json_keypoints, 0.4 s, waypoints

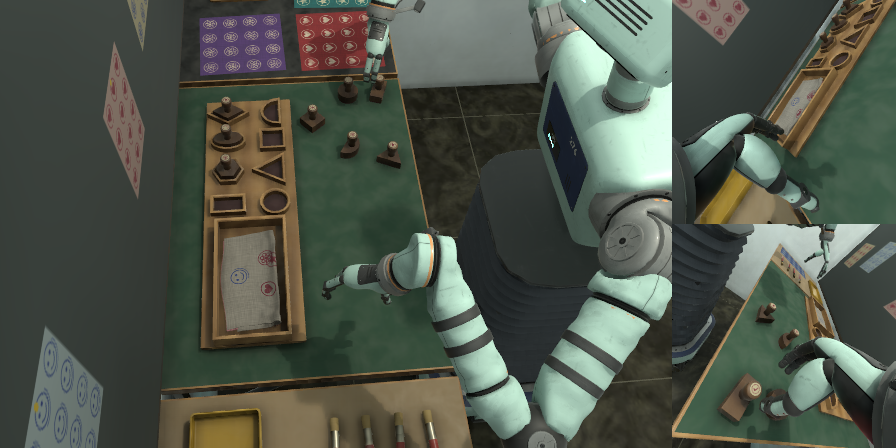R 365 -411 87, 1 0 -100, 39 92 0, 46, tips 13 10 105, 17 68 105, 4 69 105. L 472 173 137, 0 0 -100, -97 26 0, 81, tips 13 10 103, 18 -89 104, 3 -90 106. Base. Camera 581 623 1095, -7 -53 -85, -100 9 3
{"right": {"points": [364.4, -411.2, 206.7, 352.4, -441.7, 86.6, 377.8, -380.7, 86.8], "thumb": [12.7, 9.9, 104.7], "index": [17.4, 68.3, 105.5], "middle": [3.7, 68.7, 105.3]}, "left": {"points": [471.4, 172.6, 256.7, 423.2, 186.3, 136.6, 520.3, 160.1, 136.8], "thumb": [12.6, 10.3, 103.1], "index": [17.7, -89.3, 104.1], "middle": [2.9, -89.9, 105.6]}, "base": [0.0, 0.0, 0.000]}

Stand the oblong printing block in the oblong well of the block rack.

{"right": {"points": [348.5, -415.9, 181.0, 336.8, -446.8, 61.0, 359.8, -384.9, 61.0], "thumb": [12.7, 9.3, 104.7], "index": [17.4, 68.4, 105.5], "middle": [3.7, 68.9, 105.3]}, "left": {"points": [472.2, 172.6, 257.3, 424.4, 186.2, 137.2, 521.0, 160.2, 137.5], "thumb": [12.6, 10.7, 103.8], "index": [17.6, -89.4, 104.1], "middle": [3.0, -90.1, 105.5]}, "base": [0.1, 0.5, 0.000]}
